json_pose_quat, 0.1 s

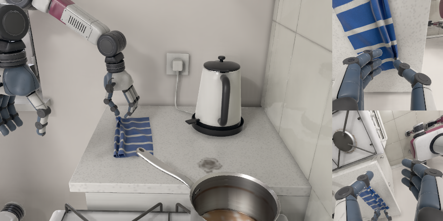R 508 -174 1083, 0 0 -100, -96 27 0, 60, tips 0 -40 145, 23 38 147, 0 38 147, -23 38 147. L 673 168 966, 9 1 -100, -97 22 -8, 24, tips 0 22 145, 23 -20 147, 0 -20 147, -23 -20 146. Camera 843 -807 1416, -2 91 -41, 100 2 0
{"right": {"position": [0.508, -0.174, 1.083], "rotation": [0.001, -0.604, 0.797, -0.002], "gripper": 0.060, "thumb": [0.000, -0.040, 0.145], "index": [0.023, 0.038, 0.147], "middle": [0.000, 0.038, 0.147], "ring": [-0.023, 0.038, 0.147]}, "left": {"position": [0.673, 0.168, 0.966], "rotation": [0.036, -0.624, 0.780, -0.025], "gripper": 0.024, "thumb": [0.000, 0.022, 0.145], "index": [0.023, -0.020, 0.147], "middle": [0.000, -0.020, 0.147], "ring": [-0.023, -0.020, 0.146]}}

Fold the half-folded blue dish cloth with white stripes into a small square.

{"right": {"thumb": [0.000, -0.039, 0.145], "index": [0.023, 0.038, 0.146], "ring": [-0.023, 0.038, 0.146]}, "left": {"position": [0.682, 0.148, 0.969], "rotation": [0.027, -0.494, 0.869, -0.016], "gripper": 0.025, "index": [0.023, -0.020, 0.146]}}
